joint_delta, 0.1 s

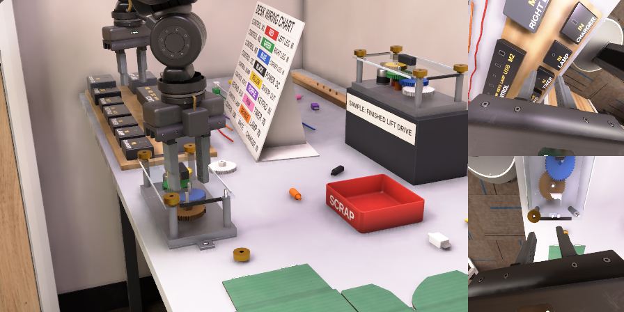R joints -50 131 46 125 -66 13 54, 430 -361 921, 0 -1 -100, 97 25 0, 38. L joints 120 29 -111 125 -70 18 -66, 434 192 954, 0 0 -100, -94 -33 0, 35. Torso joints 652. Base. Camera 251 -1207 1272, 27 90 -35, 95 -30 -3

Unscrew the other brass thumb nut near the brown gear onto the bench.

R497496519531495495750500 L500500500500500500500500 B500500500
